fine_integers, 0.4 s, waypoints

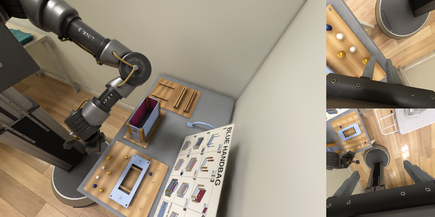R 337 -155 516, 0 0 -100, 0 -100 0, 110. L 305 116 48, 0 -4 -100, -75 66 -3, 26. Camera 676 56 735, -29 50 -82, 85 53 2
33670,-15462,51587,31407,-18,-4,11000,30459,11646,4824,12951,-28468,533,2593

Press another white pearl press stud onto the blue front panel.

33627,-15419,51608,31411,-24,7,11000,35576,6948,4731,2432,-35135,-64,2593
